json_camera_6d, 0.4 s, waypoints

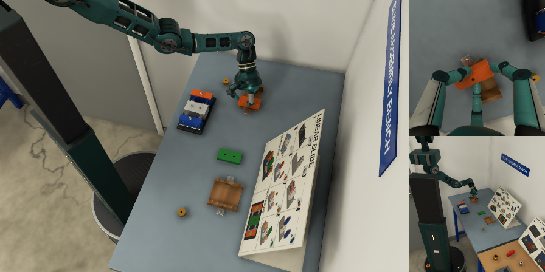R 163 -142 1367, 6 54 84, -22 -81 54, 39, tips 0 -21 153, 32 19 153, -21 12 154. Base. Camera 1128, -6 -54 -84
{"arm": {"position": [0.163, -0.142, 1.367], "rotation": [-0.973, 0.221, -0.069, -0.223, -0.814, 0.536], "gripper": 0.039, "thumb": [0.000, -0.021, 0.153], "index": [0.032, 0.019, 0.153], "middle": [-0.021, 0.012, 0.154]}, "base": [0.000, 0.000, 0.000]}

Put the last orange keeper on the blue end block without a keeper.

{"arm": {"position": [0.155, -0.163, 1.335], "rotation": [-0.964, 0.250, -0.086, -0.257, -0.806, 0.533], "gripper": 0.024, "thumb": [0.000, -0.006, 0.147], "index": [0.026, 0.015, 0.152], "middle": [-0.005, 0.003, 0.146]}, "base": [0.000, 0.000, 0.000]}
